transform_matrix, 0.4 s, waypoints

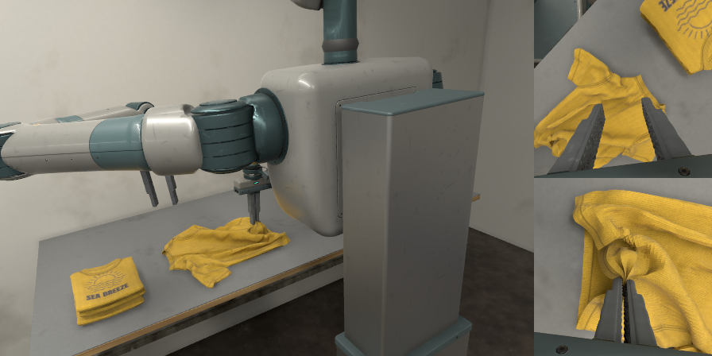R 597 -48 67, 0 6 -100, 0 100 6, 4. L 541 265 252, 0 -9 -100, 57 82 -7, 50. Base. Camera -496 470 665, 83 -44 -34, -49 -87 -8
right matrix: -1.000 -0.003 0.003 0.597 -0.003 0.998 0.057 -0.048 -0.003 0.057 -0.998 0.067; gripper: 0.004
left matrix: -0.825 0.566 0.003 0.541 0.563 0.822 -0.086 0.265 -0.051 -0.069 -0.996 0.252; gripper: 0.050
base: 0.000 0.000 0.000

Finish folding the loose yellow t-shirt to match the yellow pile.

right matrix: -0.999 0.014 0.035 0.565 0.031 0.832 0.554 -0.048 -0.021 0.555 -0.831 0.097; gripper: 0.003
left matrix: -0.825 0.566 0.004 0.541 0.563 0.822 -0.085 0.263 -0.051 -0.068 -0.996 0.253
